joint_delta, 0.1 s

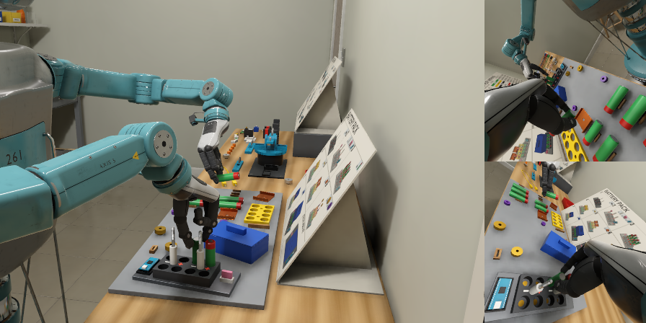R joints 77 45 -73 110 66 -61 19, 508 -117 85, -1 1 -100, 71 71 0, 9, tips 15 31 124, 15 64 125, 7 45 63. L joints 81 53 -73 95 110 -64 -76, 516 189 101, 28 -10 -95, 24 97 -3, 5, tips 15 -32 124, 16 -60 125, 7 -45 63. Torso joints 281. Camera 611 -827 442, -3 96 -28, 100 4 2

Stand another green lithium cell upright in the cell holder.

R513496509492530489488504t500496500i500502500m500500501 L478493513576453576499495t501486496i502513496m500500500
